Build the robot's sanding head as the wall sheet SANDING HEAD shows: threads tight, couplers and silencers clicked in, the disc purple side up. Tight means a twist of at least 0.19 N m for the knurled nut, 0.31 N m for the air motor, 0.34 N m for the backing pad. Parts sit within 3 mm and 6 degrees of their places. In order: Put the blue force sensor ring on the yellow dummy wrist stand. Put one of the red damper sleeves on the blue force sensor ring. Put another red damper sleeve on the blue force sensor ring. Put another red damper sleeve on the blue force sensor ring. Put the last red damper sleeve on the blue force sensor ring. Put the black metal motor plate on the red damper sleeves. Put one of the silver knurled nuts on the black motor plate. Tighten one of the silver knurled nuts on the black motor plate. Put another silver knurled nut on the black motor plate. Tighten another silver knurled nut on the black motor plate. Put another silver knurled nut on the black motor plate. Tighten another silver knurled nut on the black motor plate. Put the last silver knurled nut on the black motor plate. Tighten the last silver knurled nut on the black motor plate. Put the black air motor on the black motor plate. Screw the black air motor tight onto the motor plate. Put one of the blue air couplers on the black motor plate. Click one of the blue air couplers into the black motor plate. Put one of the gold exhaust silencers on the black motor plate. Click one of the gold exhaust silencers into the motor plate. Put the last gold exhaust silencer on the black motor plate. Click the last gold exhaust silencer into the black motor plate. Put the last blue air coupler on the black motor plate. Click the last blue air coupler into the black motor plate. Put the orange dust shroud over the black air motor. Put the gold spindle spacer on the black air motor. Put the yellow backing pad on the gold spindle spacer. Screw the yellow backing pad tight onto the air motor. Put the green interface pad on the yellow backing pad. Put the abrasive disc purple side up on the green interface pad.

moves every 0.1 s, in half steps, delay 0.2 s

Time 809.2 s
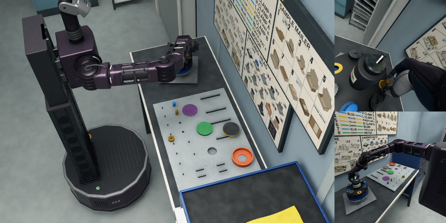C552 R507866629500600503539497592014t513521605i513558606m506536562r492533555l482533550e479806544

R498488502
R496484502
R496484500
R496484498
R498486496
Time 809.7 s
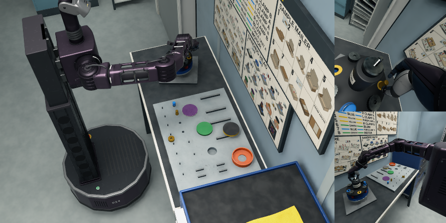C552 R506863629500600503539497592014t513521605i513558606m505536563r492533556l482533550e479804544

R498488498
R496490498
R496492500
hold
hold
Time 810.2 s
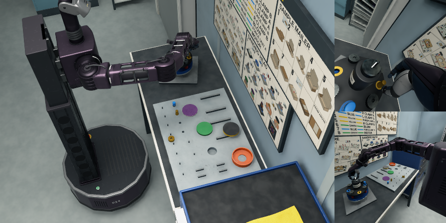C552 R506860628500600503539497592014t513521605i513558606m505536563r492533556l482533550e479802543

hold
Rt503502500i500502500
Rt523512498i500515500m500501512r500500505l500499501
Rt539528488i502539493m498525538r498507528l500499512
Rt538543474i504551482m498569536r496541544l494518534
Rt517549464i507543477m499584510r492578526l485555530
Rt501539467i508523484m501562487r493574500l484568507
